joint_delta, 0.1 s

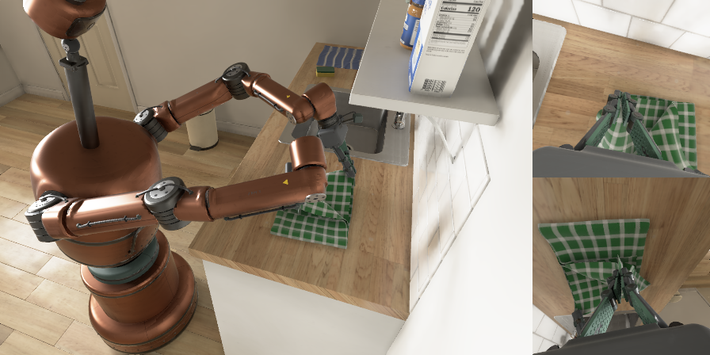R joints 121 20 -73 12 -63 104 98, 757 67 1005, -11 38 -92, -96 -29 -1, 2. L joints 122 59 -88 75 94 -73 -140, 880 245 1003, 48 -3 -88, -5 -100 0, 6. Torso joints 177. Camera 895 -621 1721, -25 70 -67, 95 33 -1

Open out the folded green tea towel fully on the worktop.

R507508494506493504471498 L499501500502499501500501
